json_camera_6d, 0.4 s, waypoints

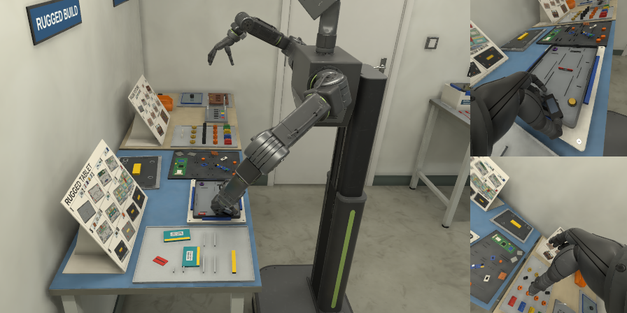R -62 -418 1710, -3 89 45, -100 0 -6, 81, tips 13 -10 103, 18 89 104, 3 89 105, -11 90 102, -24 88 86. L -30 202 1441, 28 67 69, 79 25 -56, 39, tips 13 -4 97, 12 -75 98, 6 -36 62, -8 -34 55, -18 -33 50. Base. Camera 875, 3 -89 -46
{"right": {"position": [-0.062, -0.418, 1.710], "rotation": [0.053, 0.456, -0.889, -0.998, -0.002, -0.060], "gripper": 0.081, "thumb": [0.013, -0.010, 0.103], "index": [0.018, 0.089, 0.104], "middle": [0.003, 0.089, 0.105], "ring": [-0.011, 0.090, 0.102], "little": [-0.024, 0.088, 0.086]}, "left": {"position": [-0.030, 0.202, 1.441], "rotation": [0.545, -0.703, 0.456, 0.789, 0.248, -0.562], "gripper": 0.039, "thumb": [0.013, -0.004, 0.097], "index": [0.012, -0.075, 0.098], "middle": [0.006, -0.036, 0.062], "ring": [-0.008, -0.034, 0.055], "little": [-0.018, -0.033, 0.050]}, "base": [0.000, 0.000, 0.000]}

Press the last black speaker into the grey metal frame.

{"right": {"position": [-0.062, -0.418, 1.710], "rotation": [0.053, 0.455, -0.889, -0.998, -0.002, -0.060], "gripper": 0.081, "thumb": [0.013, -0.010, 0.103], "index": [0.018, 0.089, 0.104], "middle": [0.003, 0.089, 0.105], "ring": [-0.011, 0.090, 0.102], "little": [-0.024, 0.088, 0.086]}, "left": {"position": [-0.030, 0.206, 1.442], "rotation": [0.545, -0.703, 0.457, 0.791, 0.248, -0.560], "gripper": 0.039, "thumb": [0.012, -0.004, 0.098], "index": [0.012, -0.075, 0.098], "middle": [0.006, -0.037, 0.062], "ring": [-0.008, -0.034, 0.055], "little": [-0.018, -0.033, 0.050]}, "base": [0.000, 0.000, 0.000]}
